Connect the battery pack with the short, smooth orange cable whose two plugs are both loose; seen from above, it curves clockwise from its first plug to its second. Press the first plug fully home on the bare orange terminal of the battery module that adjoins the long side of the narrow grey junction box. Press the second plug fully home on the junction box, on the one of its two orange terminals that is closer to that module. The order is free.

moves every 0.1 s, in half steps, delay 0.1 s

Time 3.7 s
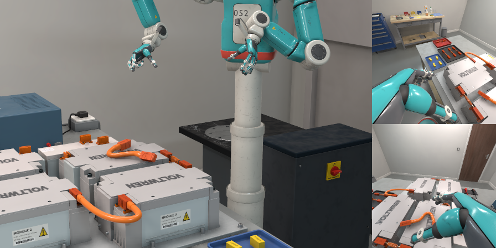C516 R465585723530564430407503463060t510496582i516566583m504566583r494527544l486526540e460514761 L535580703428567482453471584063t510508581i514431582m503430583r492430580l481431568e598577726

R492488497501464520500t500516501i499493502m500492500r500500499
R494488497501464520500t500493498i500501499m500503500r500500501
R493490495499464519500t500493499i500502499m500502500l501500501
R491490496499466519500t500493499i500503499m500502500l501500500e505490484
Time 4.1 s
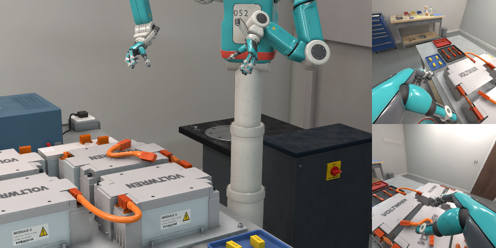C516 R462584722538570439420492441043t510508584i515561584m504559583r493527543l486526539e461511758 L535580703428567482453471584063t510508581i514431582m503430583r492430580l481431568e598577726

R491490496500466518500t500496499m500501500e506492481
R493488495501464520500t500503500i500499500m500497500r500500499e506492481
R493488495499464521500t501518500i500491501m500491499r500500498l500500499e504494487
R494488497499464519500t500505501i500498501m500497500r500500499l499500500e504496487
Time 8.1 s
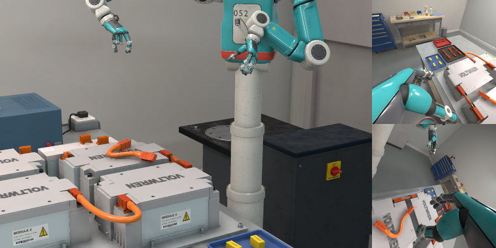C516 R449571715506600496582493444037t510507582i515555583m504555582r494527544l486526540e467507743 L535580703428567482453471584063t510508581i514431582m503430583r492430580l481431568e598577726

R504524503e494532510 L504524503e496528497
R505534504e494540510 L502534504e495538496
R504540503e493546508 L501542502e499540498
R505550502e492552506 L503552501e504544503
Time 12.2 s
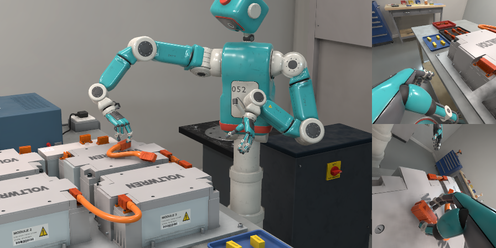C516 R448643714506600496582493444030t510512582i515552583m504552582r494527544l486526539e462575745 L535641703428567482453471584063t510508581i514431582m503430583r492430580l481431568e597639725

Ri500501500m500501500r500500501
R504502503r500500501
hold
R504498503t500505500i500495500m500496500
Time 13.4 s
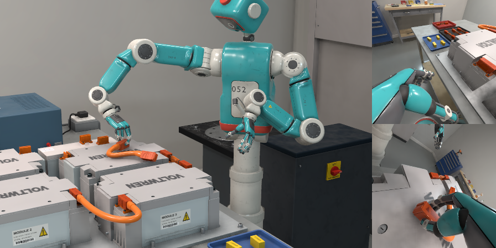C516 R448645714506600496582493444016t510518582i515543582m504545582r493526544l486526539e462577744 L535641703428567482453471584063t510508581i514431582m503430583r492430580l481431568e597639725

Rt504530482i498484493m499484492r500500498
Rt504530482i498483493r500500498
Rt504528484i498484493l500500498
Rt503525486m504486493r500500498
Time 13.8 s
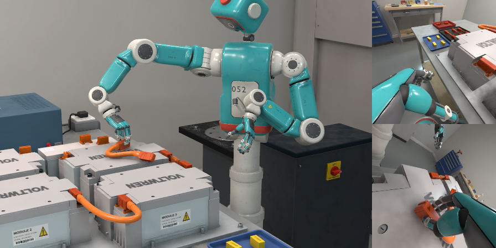C516 R448645714506600496582493444013t511521581i512544582m498544582r494526541l486526537e462577744 L535641703428567482453471584063t510508581i514431582m503430583r492430580l481431568e597639725

Rt501520491i502485495m505488495
Rt497513495i502490497m505493497r500500498l500500498
Rt496511496i501491497m504494497
Rt496511496i501493498m502495498r500500498l500501499
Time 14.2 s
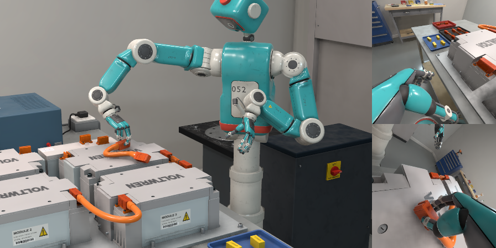C516 R448645714506600496582493444014t511519581i515543582m503544582r494526539l486526535e462577744 L535641703428567482453471584063t510508581i514431582m503430583r492430580l481431568e597639725

Rt496510497i500495499m501496499r500501499
Rt498513496i500494499
Rt500516494i499492497m499494497l500501500
Rt501515495i499492497m499494497r500501499
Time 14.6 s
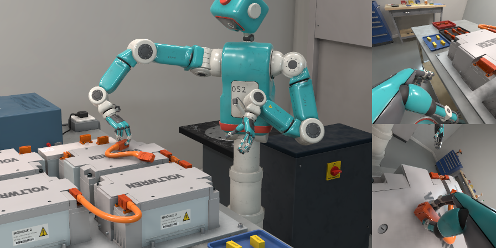C516 R448645714506600496582493444015t508519581i515543583m505544582r494527538l486527534e462577744 L535641703428567482453471584063t510508581i514431582m503430583r492430580l481431568e597639725

R504492503t502516495i499490497m499492497
R504486503t502517494
R501478502500502500500t503519493i499489497m499491497
R496474505499506498500
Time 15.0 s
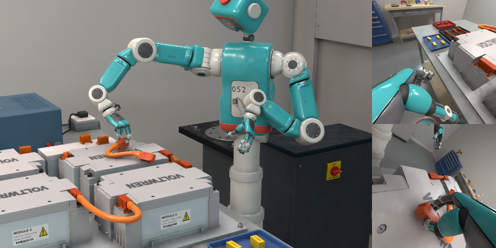C516 R448643714506600496582493443014t508519581i515543583m504544582r494528537l486527534e462576744 L535641703428567482453471584063t510508581i514431582m503430583r492430580l481431568e597639725

R489476508496514497500t503517494i499490497m499492497
R480484510496522497500t503513496i499492498m500493498
R475490513496526497500t504511497i499494498m500494498
R472492512496528497500
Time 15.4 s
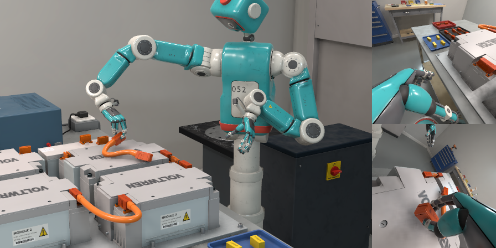C516 R444639715507600494575491435014t507519581i516542583m505544583r494528537l486527534e462574747 L535641703428567482453471584063t510508581i514431582m503430583r492430580l481431568e597639725

R472494515496530497500t505509498i499495498m499495498
R473496517496530497500t504509498
R473496521497530499500t504509498
R474498527499530498500t504511497i500493498m499494497
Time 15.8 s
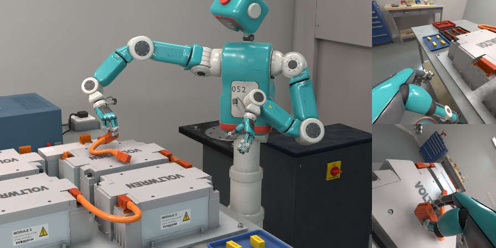C516 R438639718508599490559487421015t509518582i515543583m504544583r494528537l486527534e461576751 L535641703428567482453471584063t510508581i514431582m503430583r492430580l481431568e597639725

R473498530497528499500t504513496m499493497
R473498530497526499500t504514496i499492498
R478498532500522500500
R484498533500514500500t503515495m500493497
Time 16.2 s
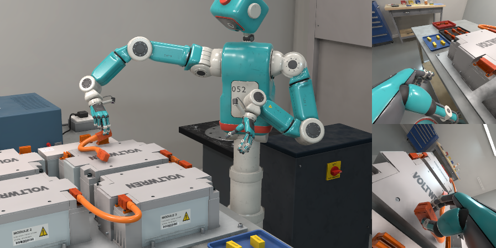C516 R431639724506599488541486410015t510519582i515543583m504544583r494528537l486527534e459577757 L535641703428567482453471584063t510508581i514431582m503430583r492430580l481431568e597639725

R492498536t503514495
R495498539t503512496m500494497
R497500538500498500500t502511497m500494498
R498500535
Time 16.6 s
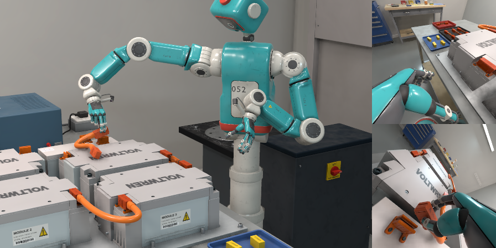C516 R429639730506599487539486409015t510519582i515543583m504544582r494528537l486527534e459578760 L535641703428567482453471584063t510508581i514431582m503430583r492430580l481431568e597639725

R500498527500498500500t502512497
R502498517500498500500m499495498
R503498510t501511497i500493498m499496498
Rt501509497i500494498m499497498
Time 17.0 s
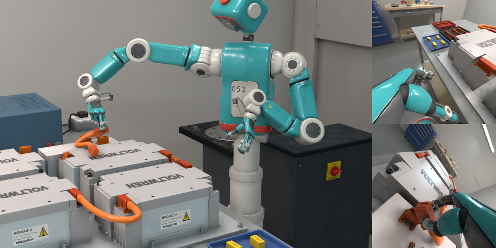C516 R428639735506599488541486410015t511518582i515543583m504543583r494528537l486527534e459579762 L535641703428567482453471584063t510508581i514431582m503430583r492430580l481431568e597639725

Rt500508498i500495499m500498499
Rt500507498i499496499r500500501
Rt500510497i499494498m500496499
Rt501513496i499492497m500495498
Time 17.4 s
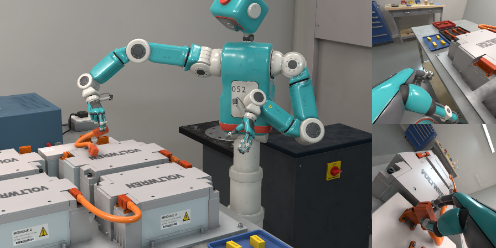C516 R428639735506599488541486410016t511518582i516544583m504544582r494528537l486527534e458579762 L535641703428567482453471584063t510508581i514431582m503430583r492430580l481431568e597639725

Rm500494498r500500499
R505496502498496501500
R505496502498488501500t501515496i499491498e497512486
R507496501500482500500t500515495r499501500
